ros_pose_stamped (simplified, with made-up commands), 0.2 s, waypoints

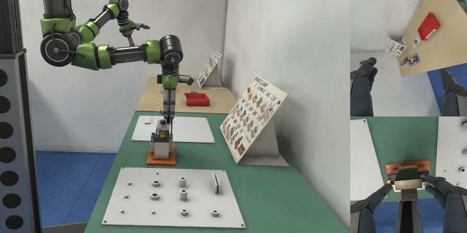R 452 -212 972, 0 -1 -100, -27 -96 1, 70, tips 0 -44 146, 12 43 147, -12 43 146. L 469 491 1189, 71 50 -50, -41 -28 -87, 126, tips 0 75 145, 12 -74 147, -12 -74 147. Base. Camera 160 -1295 1282, 27 92 -28, 96 -27 4
right_pose: {position: {x: 0.4516, y: -0.2115, z: 0.9722}, orientation: {x: 0.991, y: -0.134, z: 0.001, w: 0.006}}
right_gripper: {position: 0.0704}
right_thumb: {thumb_x: 0.0000, thumb_y: -0.0444, thumb_z: 0.1457}
right_index: {index_x: 0.0115, index_y: 0.0430, index_z: 0.1467}
right_middle: {middle_x: -0.0115, middle_y: 0.0432, middle_z: 0.1464}
left_pose: {position: {x: 0.4689, y: 0.4906, z: 1.1889}, orientation: {x: -0.767, y: 0.400, z: -0.232, w: 0.445}}
left_gripper: {position: 0.1261}
left_thumb: {thumb_x: 0.0000, thumb_y: 0.0752, thumb_z: 0.1454}
left_index: {index_x: 0.0115, index_y: -0.0741, index_z: 0.1465}
left_middle: {middle_x: -0.0115, middle_y: -0.0741, middle_z: 0.1465}
base: {forward: 0.0000, left: 0.0000, turn_left: 0.000}

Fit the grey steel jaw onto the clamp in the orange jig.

right_pose: {position: {x: 0.4513, y: -0.2117, z: 0.9876}, orientation: {x: 0.991, y: -0.134, z: 0.001, w: 0.003}}
right_gripper: {position: 0.0710}
right_thumb: {thumb_x: 0.0000, thumb_y: -0.0438, thumb_z: 0.1457}
right_index: {index_x: 0.0115, index_y: 0.0433, index_z: 0.1467}
right_middle: {middle_x: -0.0115, middle_y: 0.0431, middle_z: 0.1462}
left_pose: {position: {x: 0.4687, y: 0.4905, z: 1.1890}, orientation: {x: -0.766, y: 0.400, z: -0.232, w: 0.446}}
base: {forward: 0.0002, left: 0.0000, turn_left: 0.000}
